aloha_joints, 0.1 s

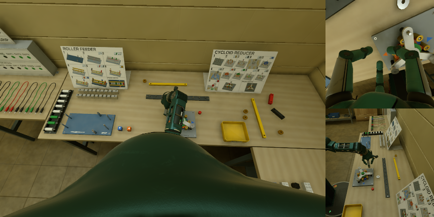R joints 17 17 75 31 -66 127, 521 -79 90, 0 0 -100, -87 -49 0, 40, tips 0 -28 152, 25 14 152, -25 14 153. Torso joints 825. Base. Camera 93 -3 902, 48 -4 -88, -8 -100 0
[0.293, 0.298, 1.317, 0.534, -1.145, 2.223, 0.27, 0.000, -0.028, 0.152, 0.025, 0.014, 0.152, -0.025, 0.014, 0.153, 0.825, 0.000, 0.000, 0.000]

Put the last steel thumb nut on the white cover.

[0.300, 0.284, 1.344, 0.537, -1.158, 2.223, 0.27, 0.000, -0.028, 0.152, 0.025, 0.014, 0.152, -0.025, 0.014, 0.153, 0.825, 0.039, -0.002, -0.096]
